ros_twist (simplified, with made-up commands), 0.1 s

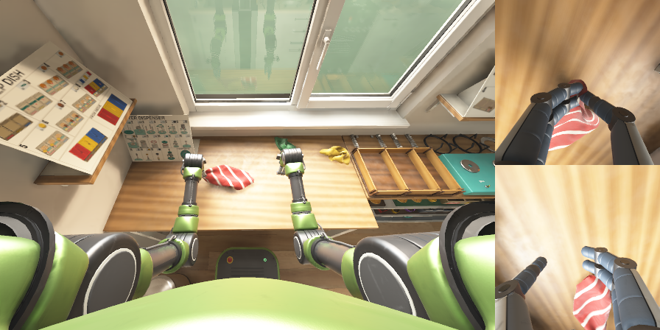R 572 -186 901, -1 7 -100, -99 15 2, 53, tips 0 -55 145, 12 14 147, -12 14 147. L 559 256 872, -2 -1 -100, 94 33 -2, 0, tips 0 11 145, 12 -1 145, -12 0 146. Base. Head 0 58. Camera 103 0 1708, 53 0 -85, 0 -100 0

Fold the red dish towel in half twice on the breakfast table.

right_twist: {linear: {x: 0.000, y: 0.000, z: 0.000}, angular: {x: 0.00, y: 0.00, z: 0.00}}
right_gripper: {position: 0.053}
right_thumb: {thumb_x: 0.000, thumb_y: 0.000, thumb_z: 0.000}
right_index: {index_x: 0.000, index_y: 0.000, index_z: 0.000}
right_middle: {middle_x: 0.000, middle_y: 0.000, middle_z: 0.000}
left_twist: {linear: {x: 0.005, y: 0.087, z: -0.084}, angular: {x: 0.00, y: 0.00, z: 0.00}}
left_gripper: {position: 0.000}
left_thumb: {thumb_x: 0.000, thumb_y: 0.000, thumb_z: 0.000}
left_index: {index_x: 0.000, index_y: 0.000, index_z: 0.000}
left_middle: {middle_x: 0.000, middle_y: 0.000, middle_z: 0.000}
cmd_vel: {linear: {x: 0.000, y: 0.000}, angular: {z: 0.00}}
head: {pan: 0.00, tilt: 0.00}
